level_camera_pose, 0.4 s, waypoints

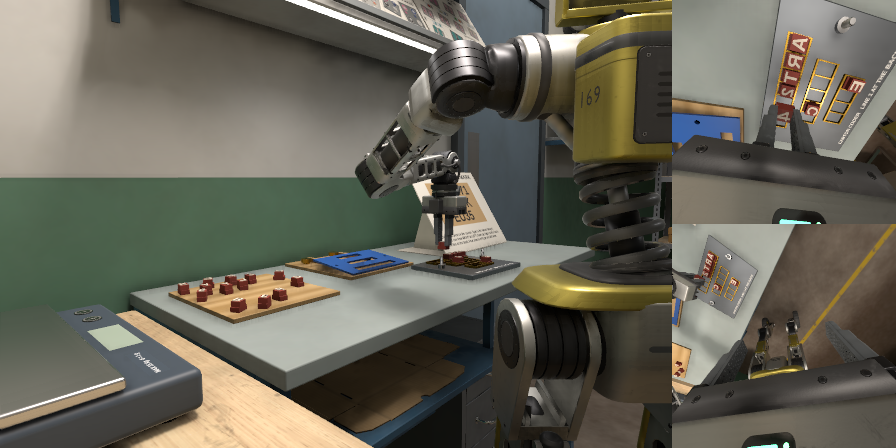R 556 -147 986, 0 100 0, 100 0 -4, 110. L 287 155 1123, 0 100 0, 65 0 -76, 19. Base. Camera 227, 0 9 100, 100 2 0
R639463496500600500600500496110 L572539531500600500565500424019 B500500500

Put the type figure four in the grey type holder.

L572544531500600500565500424010
